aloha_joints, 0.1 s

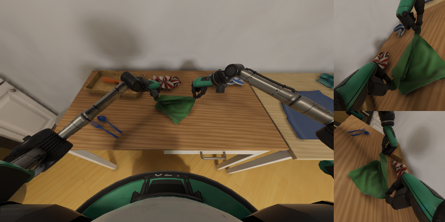R joints 55 52 -63 93 87 -53 -31, 513 -158 923, 1 3 -100, 50 87 4, 0, tips 11 38 124, 17 50 125, 7 45 63, -10 42 56, -22 42 51. L joints 38 31 -46 98 38 -61 11, 528 60 902, 6 -4 -100, -82 57 -7, 0, tips 7 -49 121, 19 -40 120, 6 -44 66, -10 -41 60, -22 -41 54. Torso joints 328. Base. Head 0 52. Camera 95 0 1375, 58 0 -82, 0 -100 0
[0.657, 0.533, -0.805, 1.707, 0.669, -1.059, 0.188, 0.00, 0.007, -0.049, 0.121, 0.019, -0.040, 0.120, 0.006, -0.044, 0.066, -0.010, -0.041, 0.060, -0.022, -0.041, 0.054, 0.961, 0.903, -1.091, 1.625, 1.513, -0.922, -0.536, 0.00, 0.011, 0.038, 0.124, 0.017, 0.050, 0.125, 0.007, 0.045, 0.063, -0.010, 0.042, 0.056, -0.022, 0.042, 0.051, 0.328, 0.000, 0.000, 0.000, -0.001, 0.906]

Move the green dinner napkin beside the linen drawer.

[0.657, 0.534, -0.805, 1.707, 0.670, -1.059, 0.187, 0.33, 0.013, -0.011, 0.124, 0.015, -0.078, 0.125, 0.006, -0.044, 0.073, -0.010, -0.041, 0.063, -0.021, -0.039, 0.059, 0.961, 0.902, -1.091, 1.624, 1.512, -0.922, -0.536, 0.00, 0.016, 0.057, 0.117, 0.020, 0.031, 0.117, 0.007, 0.044, 0.063, -0.011, 0.042, 0.056, -0.021, 0.041, 0.052, 0.328, 0.000, 0.000, 0.000, 0.000, 0.905]
